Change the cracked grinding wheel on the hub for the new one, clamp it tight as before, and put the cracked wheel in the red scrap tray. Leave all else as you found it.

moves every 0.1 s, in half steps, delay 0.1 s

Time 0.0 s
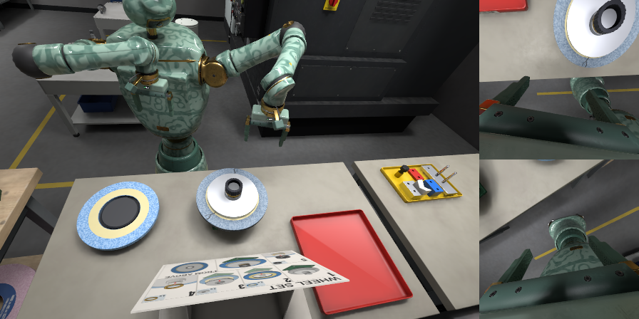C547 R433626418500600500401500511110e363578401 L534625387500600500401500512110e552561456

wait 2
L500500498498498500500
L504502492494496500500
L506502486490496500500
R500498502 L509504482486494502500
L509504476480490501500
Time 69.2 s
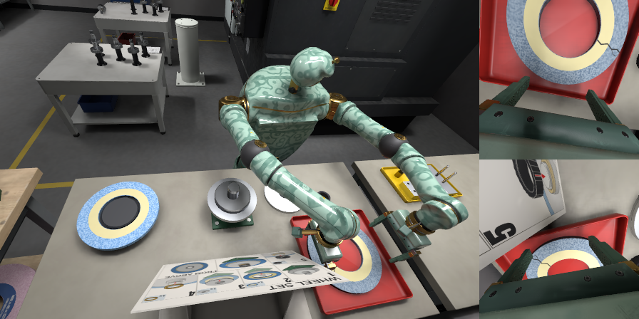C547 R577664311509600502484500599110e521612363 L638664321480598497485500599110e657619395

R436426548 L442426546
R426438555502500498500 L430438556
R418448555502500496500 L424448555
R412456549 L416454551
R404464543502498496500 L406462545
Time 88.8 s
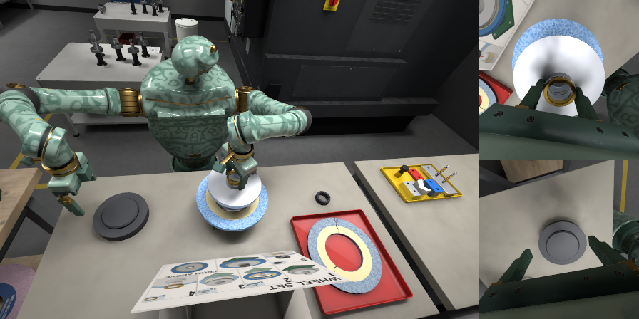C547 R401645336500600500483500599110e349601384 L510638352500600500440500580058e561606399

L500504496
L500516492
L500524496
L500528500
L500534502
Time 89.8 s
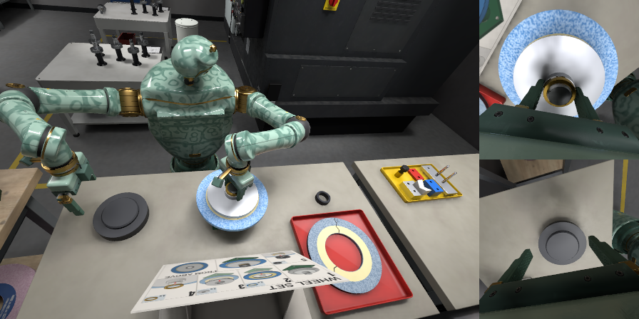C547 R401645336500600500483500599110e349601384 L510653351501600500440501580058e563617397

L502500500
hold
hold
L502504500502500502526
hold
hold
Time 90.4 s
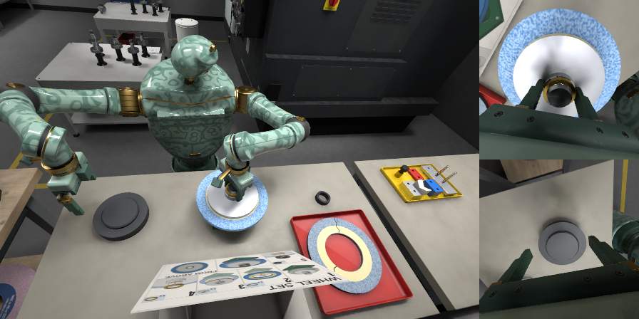C547 R401645336500600500483500599110e349601384 L510653351501600499440501580075e563617397

hold
L498484502500498502500
L500458502500496500500
L508434502500492500500
L524418505500490500500
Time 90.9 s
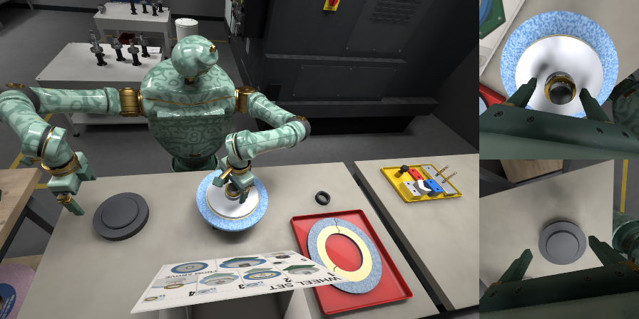C547 R401645336500600500483500599110e349601384 L510648351500600500438500579084e562612398

L552436512500488500500
L581476517500488500500
L599506519500488500500
L605514520500488500500
L603516522500490498500
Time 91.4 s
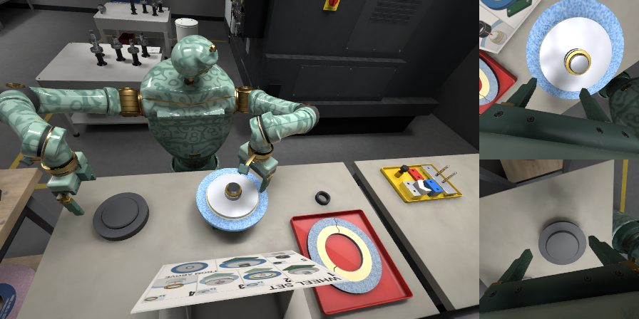C547 R401645336500600500483500599110e349601384 L530639354500600500430500571084e575608410

L601516522500490498500
L603516522500490500500
L603516522502490500500
L603516522502488498500
L601516520500488498500
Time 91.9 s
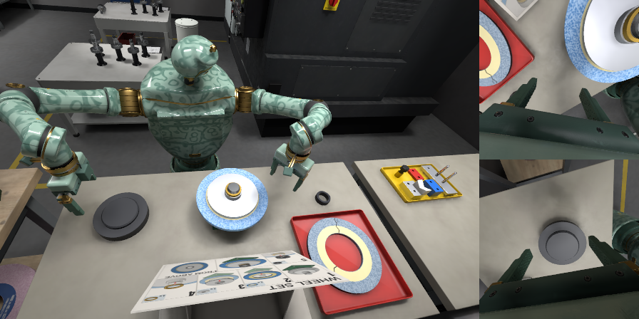C547 R401645336500600500483500599110e349601384 L558644360500600500423500564084e586612425

L601516520500490498500
L603516522500490498500
L603516522500488500500
L603516520500488500500
L599522519498488498500
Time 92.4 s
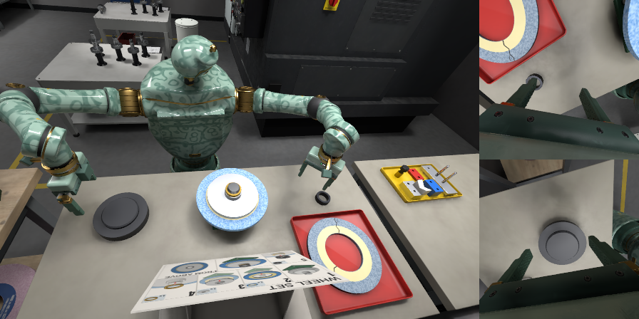C547 R401645336500600500483500599110e349601384 L586648366499600500417499555084e592615436

L593534519498488498500
L572546515500490498500
L534554507500492498500
L508542502500494498500
L500518500
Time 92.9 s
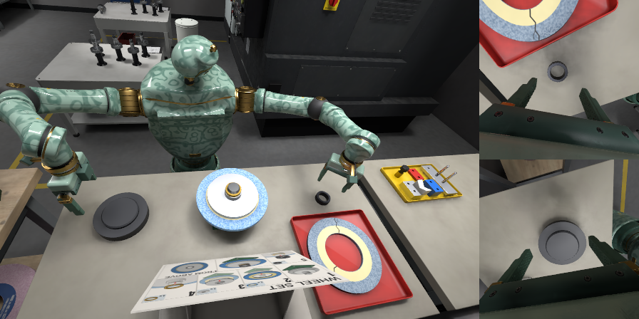C547 R401645336500600500483500599110e349601384 L604660369500600500412500547084e594621440

hold
L498500500
hold
L500514500
L502538496
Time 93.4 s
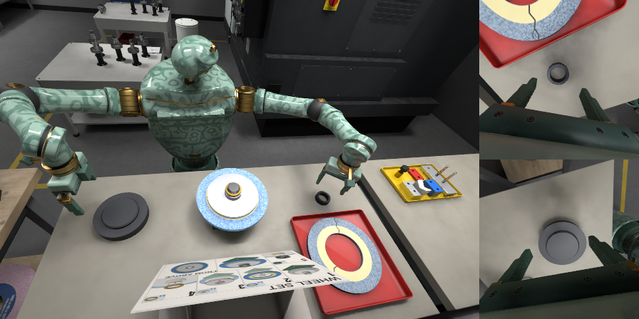C547 R401645336500600500483500599110e349601384 L604662369500600500412500547084e594621440

L502558496
L500568498
L500560500
L500542500
L500526500
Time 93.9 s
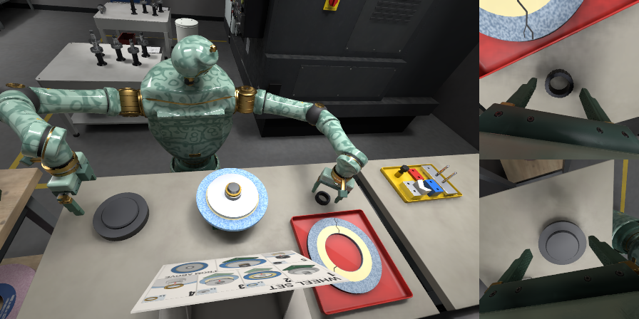C547 R401645336500600500483500599110e349601384 L605677368500600500412500547084e595628440

L500512502
L500504502
hold
hold
L500498502500500500460
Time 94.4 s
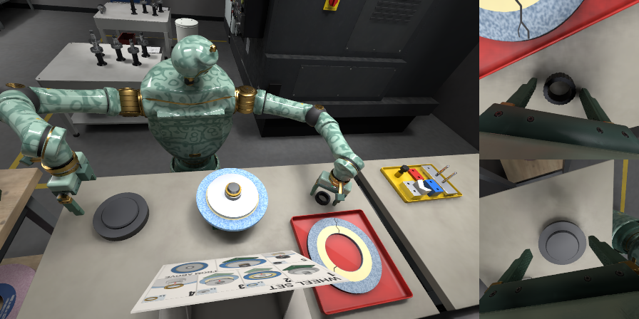C547 R401645336500600500483500599110e349601384 L604680368500600500412500547084e595629440

L500498502500500500460
L500498500500500500460
L500498500500500500490
L500498500500500500490
L498498502500500500490
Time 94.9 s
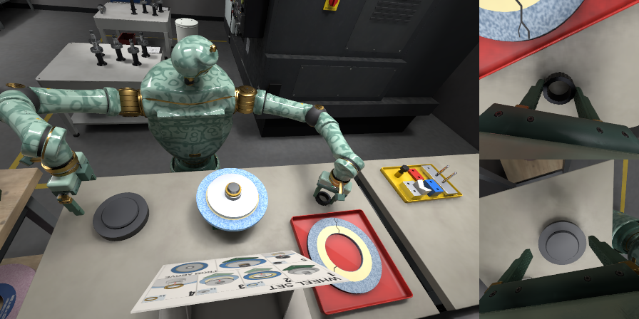C547 R401645336500600500483500599110e349601384 L605680368500600500412500547058e595629440

hold
hold
hold
L500498500
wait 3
L500474502
L498446500
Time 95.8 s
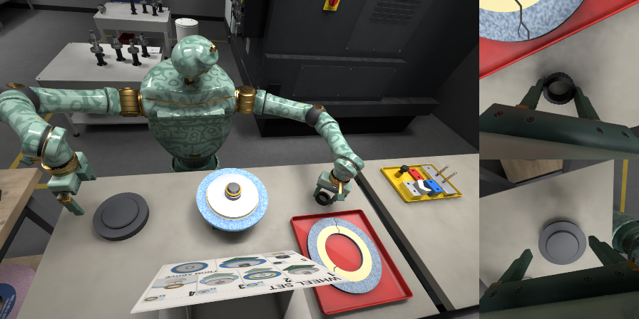C547 R401645336500600500483500599110e349601384 L605678368500600500412500547058e595628440

L494418500
L486404498
L466406493
L446416490
L426436487
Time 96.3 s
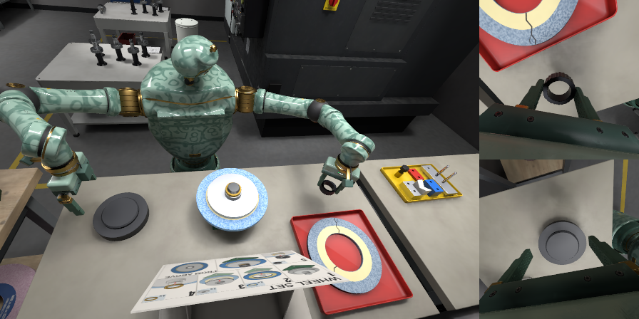C547 R401645336500600500483500599110e349601384 L598656366500600500412500547058e593619437

L412454485
L404468485
L400476485
L400480485
L401478483
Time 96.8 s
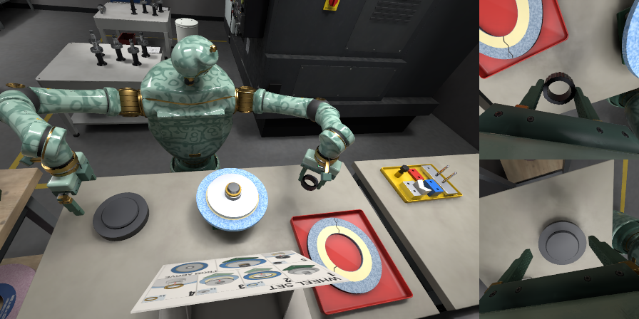C547 R401645336500600500483500599110e349601384 L572647362501600500412501547058e589615429

L401478483
L400478485
L402478485
L402480485500494500500
L400480485500480500500
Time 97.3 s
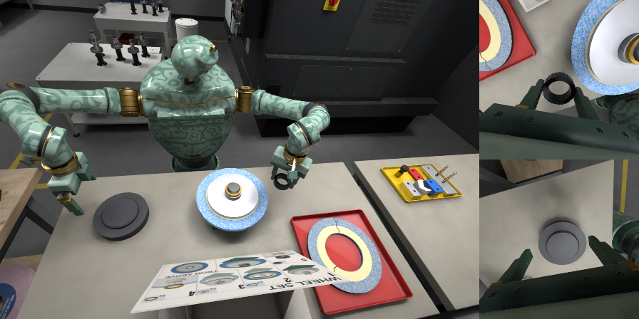C547 R401645336500600500483500599110e349601384 L546642357501600500411501545058e581612416

L400478485500468500500
L403478483500464502500
L403478483500462502500
L402482485500462500500
L408488485500462500500
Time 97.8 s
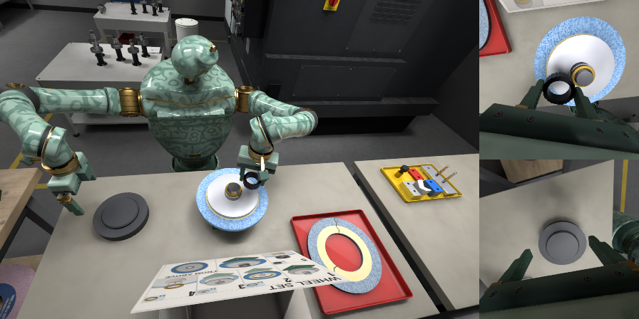C547 R401645336500600500483500599110e349601384 L519637352501600500401501513058e565610401

L438510490500462500500
L470528495500464500500
L490524500500478502500
hold
hold
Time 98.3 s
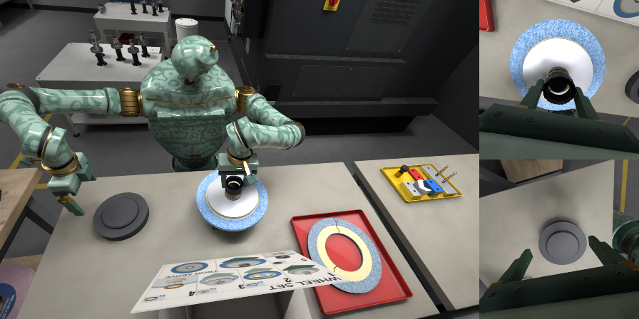C547 R401645336500600500483500599110e349601384 L509641350500600500401500488058e558619394

hold
L504502500
L506506500
L504510502
L502512502500500498500
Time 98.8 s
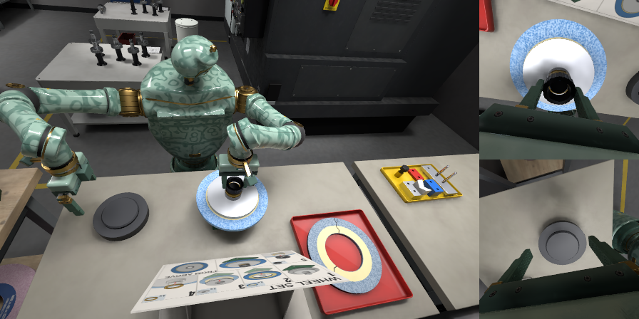C547 R401645336500600500483500599110e349601384 L510642350500600500401500489058e559620394

L500510502
L500506502500508500500
L500506502500548500500e508490506
L500504502500590500500e512468512
L500504500500608502500
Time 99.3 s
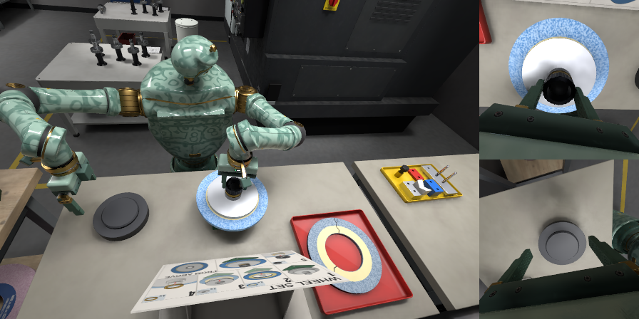C547 R401645336500600500483500599110e349601384 L510644351501600500403501523058e560618395

L502502496498612504500
L502502496498614504500
L500502498498614504500
L500502498500612504500
L500502498500614502500
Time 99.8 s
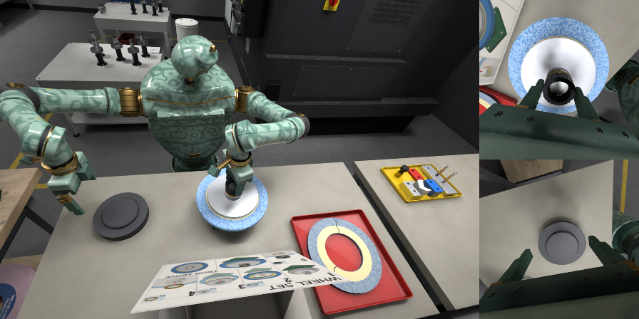C547 R401645336500600500483500599110e349601384 L509644351500600500472501596058e561611397

L500502498500614502500
L500502496500614504500
L500502496498614504500
L500502496498614502500
L500502496496614502500
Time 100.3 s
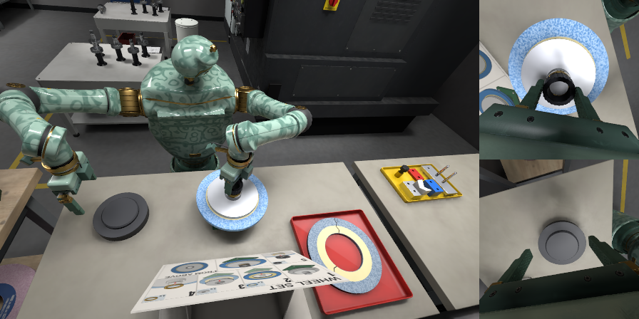C547 R401645336500600500483500599110e349601384 L510644351500600501571499570058e561606399

L500502496496614504500
L498500496496614504500
L498500496496614504500
L498500496496614504500
L496500496498614506500
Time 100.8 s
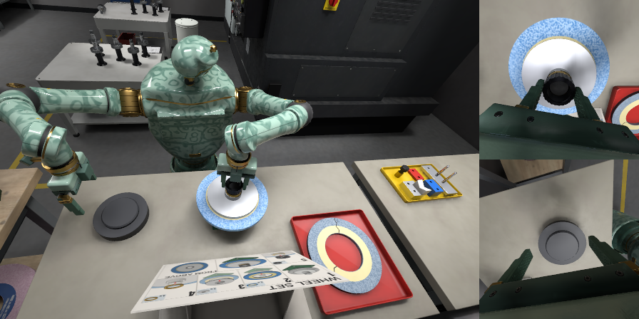C547 R401645336500600500483500599110e349601384 L510644351501600501596499471057e561601401

L496500496498614506500
L496500496498614506500
L496500496500614506500
L498500496500614506500
L498500496500614506500
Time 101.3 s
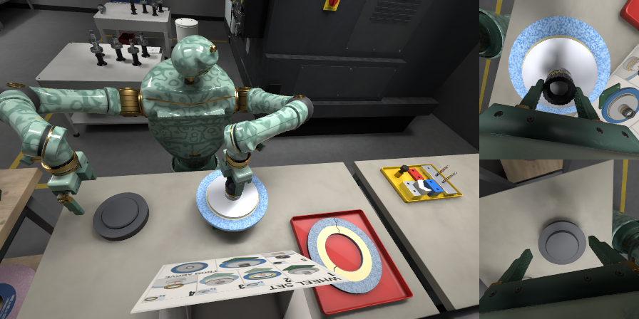C547 R401645336500600500483500599110e349601384 L510644351501600500521500402057e560598402

L498500496500612504500
L498500496500612502500
L498500496500614502500
L498500496500614504500
L498500496498614504500
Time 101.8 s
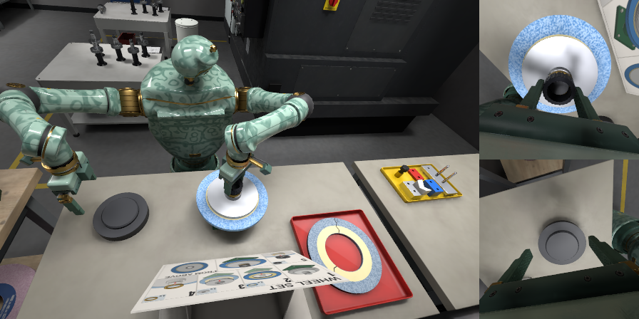C547 R401645336500600500483500599110e349601384 L510644351500600501425501434057e560596403

L498500496496614504500
L496498496496606504500
L496490496498566504500
L496480496498524504500
hold
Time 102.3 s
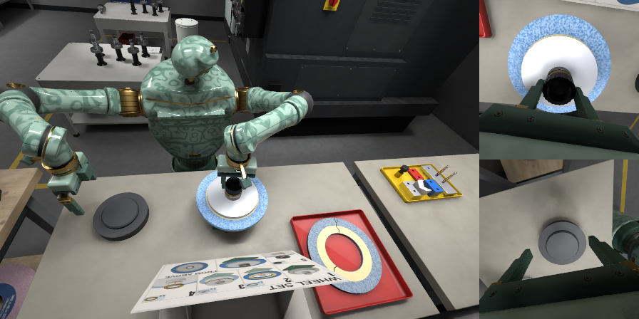C547 R402645336500600500483500599110e349601384 L510644351501600502400501500057e559594403

L496480496496502502500
hold
hold
L496482496496500502513
hold
hold
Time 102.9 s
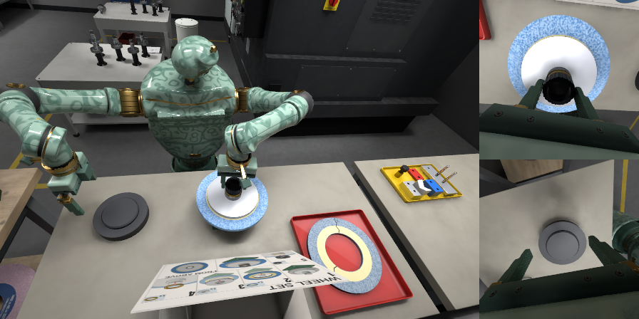C547 R401645336500600500483500599110e349601384 L510642351500600500400500501070e559594404

hold
L502502500500474500500
L502504502500430498500
L500504502502398498500
L500504502502388498500
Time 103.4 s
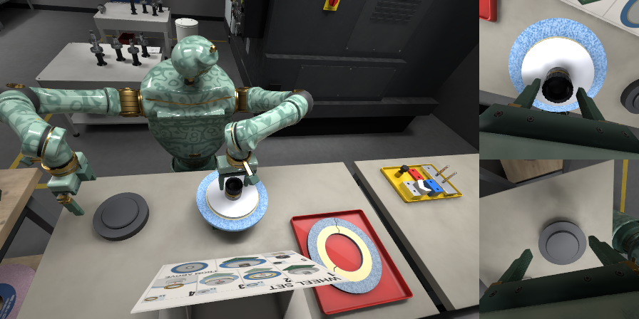C547 R401645336500600500483500599110e349601384 L510643350500600500410500456070e559594403

L500504502500388498500e506516494
L500504502500388498500
L500502502502388498500
L500500502502388498500
L500500500500388498500
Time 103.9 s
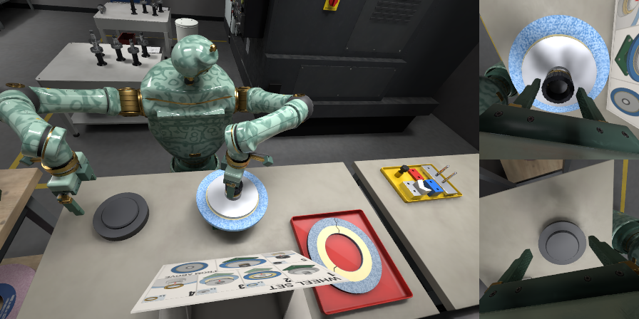C547 R401645336500600500483500599110e349601384 L510644351500600501495501400070e560598402

L500498502500388498500
L500498502500388498500
L500500500500388498500
L500500502502388498500
L500498502502386498500
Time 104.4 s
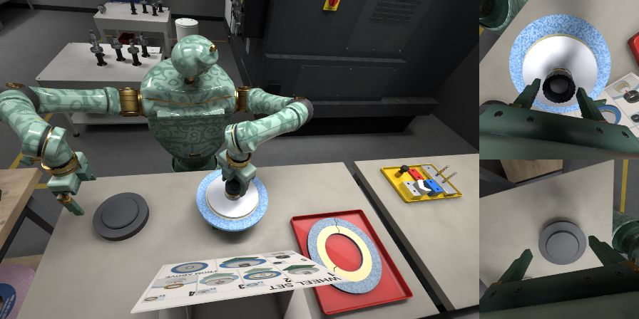C547 R401645336500600500483500599110e349601384 L510644351500600500585500447070e561600401

L500498502500388498500
L500500500500388498500
L500498500502388498500e502518494
L500500502502388498500
L500500502502388498500
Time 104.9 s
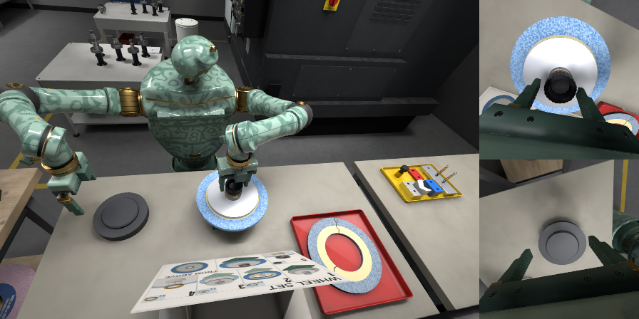C547 R401645336500600500483500599110e349601384 L509644350500600500587500549070e561605400

L500498502500388498500
L500498502502388498500
L500498500502388498500
L500500500502388498500
L500500502502388498500e498522492
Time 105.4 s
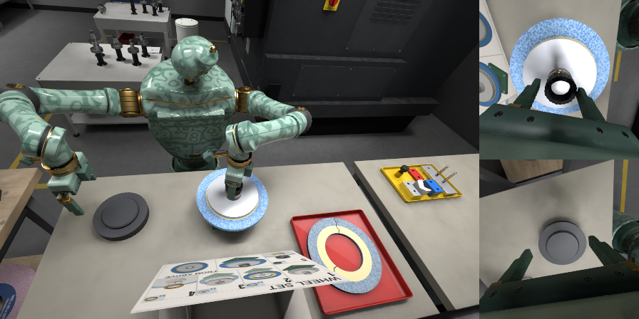C547 R401645336500600500483500599110e349601384 L510644350500600500499500600070e561608398

L500500502502388498500
L500500502502388496500
L500500502502388496500
L500500502502388498500
L500498502500394498500
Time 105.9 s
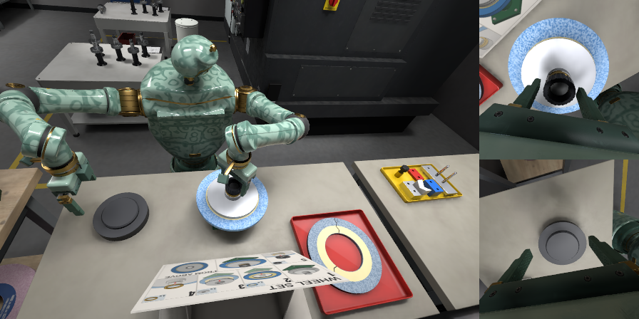C547 R401645336500600500483500599110e349601384 L510644350500600500412500548070e561614396

L500498502500404498500e494530490
L500500502502416498460
L500502500502446500460
L498500500500480502460
L498498502500498500490
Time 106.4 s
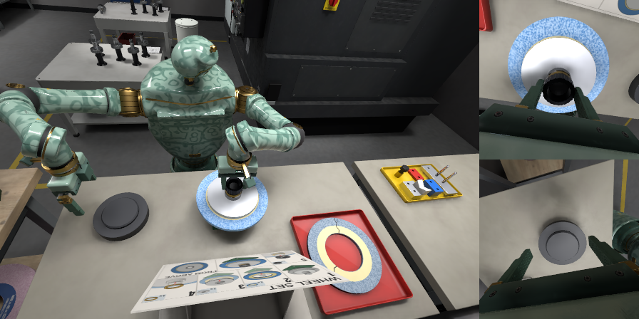C547 R401645336500600500483500599110e349601384 L510644350500600500401500487058e559622394

L498500502500508500490
L498498502498546502490e504484504
L498498502498590502500e512464512
L500498502498610504500
L500498502500614504500
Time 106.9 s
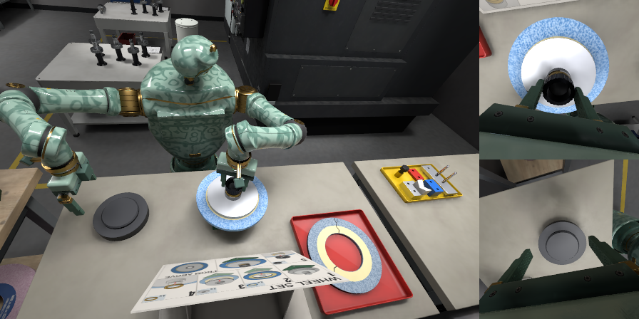C547 R401645336500600500483500599110e349601384 L509644351501600500409501541058e560616395

L500498500500614504500
L500498500498614504500
L502498500498614504500
L502498500500614502500
L502498498500614502500
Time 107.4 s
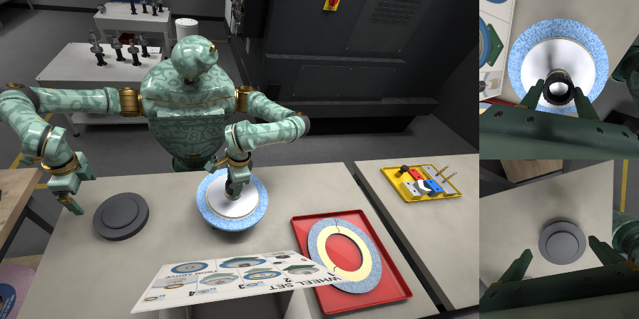C547 R401645336500600500483500599110e349601384 L509644351500600500492500600058e561610398

L502498496498614502500
L502498496498614502500
L502498494498614502500
L502498494496614502500
L502498494496614504500
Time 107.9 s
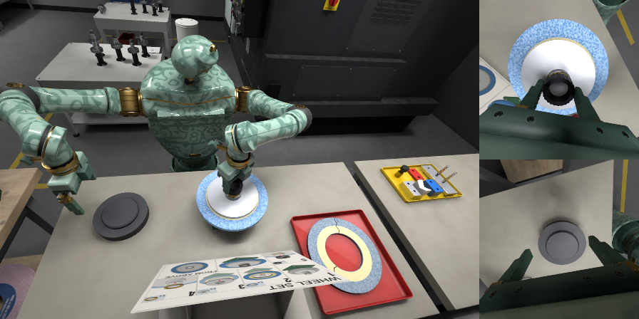C547 R401645336500600500483500599110e349601384 L509644352500600501583499555058e561605400

L500498492496614504500
L500498492494614504500
L498498492494614506500
L498498492496614506500
L496498492498614506500
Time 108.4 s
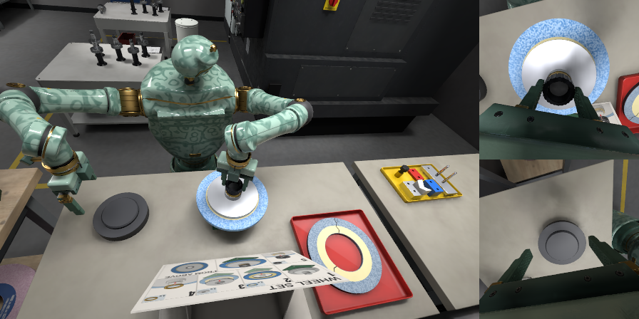C547 R402645336500600500483500599110e349601384 L510644352501600501589499454058e561601401

L496498494498614506500
L494496494498614508500
L494496494500614506500
L494496496500614506500
L496496496500614506500
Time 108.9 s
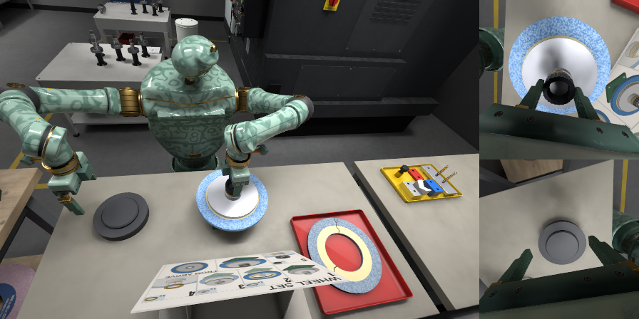C547 R401645336500600500483500599110e349601384 L510644351501600500503500400058e560598402

L496496496500614504500
L496496496500614504500
L496496496498614504500
L496496496498614504500
L496496496496614504500
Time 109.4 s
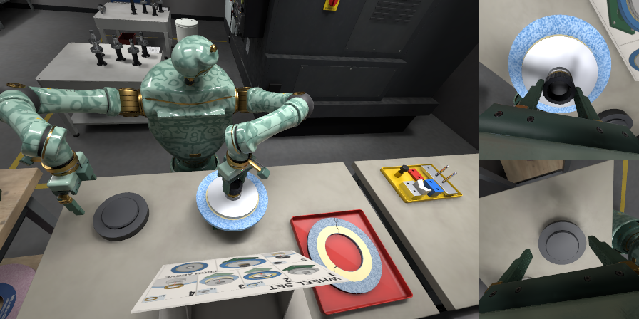C547 R401645336500600500483500599110e349601384 L510645351501600501414501449057e559596403

L496496496496610504500
L496498496496572502500
L496496496498528502500
hold
hold
